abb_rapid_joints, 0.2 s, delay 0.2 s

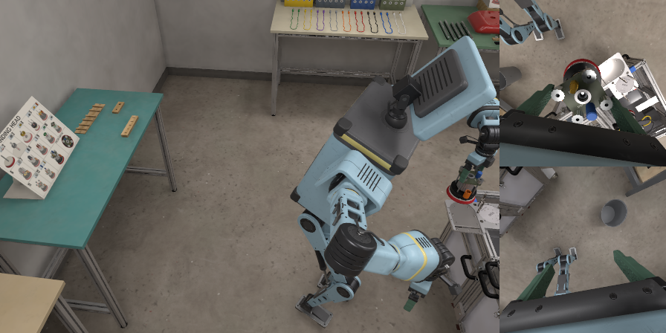R joints -13 118 19 135 98 -63 54, 332 -331 992, -1 1 -100, 0 -100 -1, 110. L joints 128 69 -117 129 -89 80 33, 367 314 983, -1 0 -100, 42 91 0, 103. Torso joints 470. Base. Camera 254 -1093 2107, -41 59 -70, 83 56 -2
T_ROB_R: MoveAbsJ [-12.9,117.6,18.8,134.7,98.0,-62.8,54.5], vmax, fine, tool0;
T_ROB_R: g_MoveTo 110.0;
T_ROB_L: MoveAbsJ [128.4,69.0,-116.8,128.5,-89.0,79.8,32.9], vmax, fine, tool0;
T_ROB_L: g_MoveTo 102.6;
Set_torso [470.5];
Set_base [0.0,0.0,0.0];

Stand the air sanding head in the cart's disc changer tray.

T_ROB_R: MoveAbsJ [-12.3,117.2,18.4,135.1,97.7,-63.0,54.7], vmax, fine, tool0;
T_ROB_L: MoveAbsJ [128.8,69.3,-116.6,129.1,-88.7,80.2,33.2], vmax, fine, tool0;
T_ROB_L: g_MoveTo 62.6;
Set_base [29.1,0.0,0.0];
